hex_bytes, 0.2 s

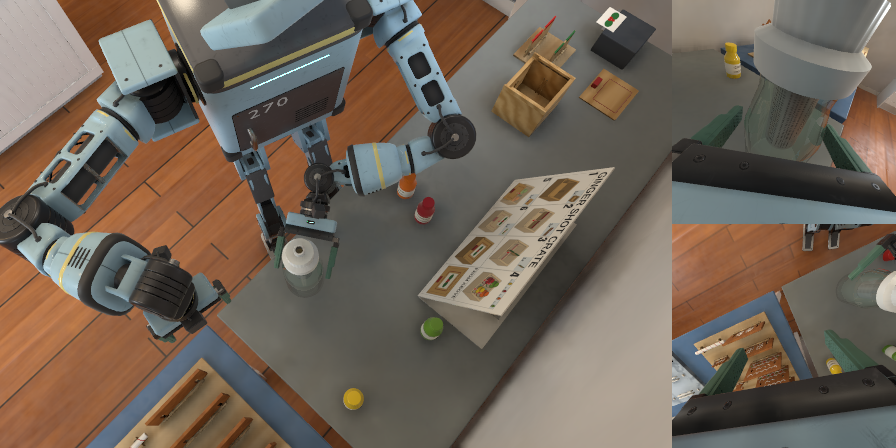R -253 926 181, 0 100 0, 80 0 60, 108. L -75 1119 330, -20 34 -92, -98 0 21, 110. Base. Camera 1219, 0 93 37, 100 0 0

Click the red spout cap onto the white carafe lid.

8008008008008008000527F48027DB8047E0807000800800800
